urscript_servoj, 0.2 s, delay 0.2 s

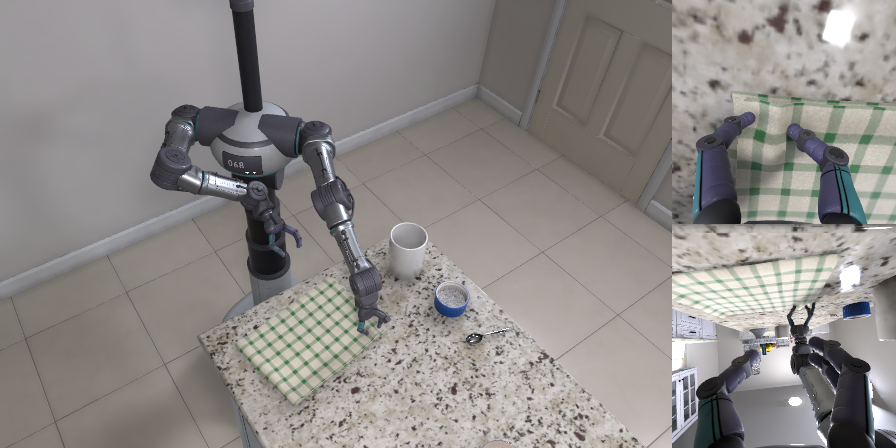R joints 102 -6 65 110 -161 -53 16, 296 174 1043, 55 70 -47, -79 62 0, 40, tips 0 -26 96, 8 25 97, -8 25 97. L joints 96 19 -28 40 28 -52 108, 428 408 928, 10 12 -99, 81 -58 1, 37, tips 0 8 96, 8 -29 97, -8 -51 96. Torso joints 405. Camera 1253 469 2186, -68 -12 -73, -19 98 1
servoj([1.7834, -0.1064, 1.1425, 1.9138, -2.8170, -0.9191, 0.2727]) # right
rq_move(131) # right
set_thumb([0.000, -0.026, 0.096]) # right
set_index([0.008, 0.025, 0.097]) # right
set_middle([-0.008, 0.025, 0.097]) # right
servoj([1.6737, 0.3317, -0.4933, 0.6902, 0.4912, -0.9076, 1.8814]) # left
rq_move(142) # left
set_thumb([0.000, 0.008, 0.096]) # left
set_index([0.008, -0.029, 0.097]) # left
set_middle([-0.008, -0.051, 0.096]) # left
set_torso([0.405])

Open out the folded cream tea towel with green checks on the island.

servoj([1.7836, -0.1071, 1.1423, 1.9091, -2.8148, -0.9149, 0.2713]) # right
set_index([0.008, 0.026, 0.097]) # right
set_middle([-0.008, 0.026, 0.097]) # right
servoj([1.6562, 0.3366, -0.4895, 0.6686, 0.4934, -0.9142, 1.8856]) # left
rq_move(179) # left
set_index([0.008, -0.003, 0.096]) # left
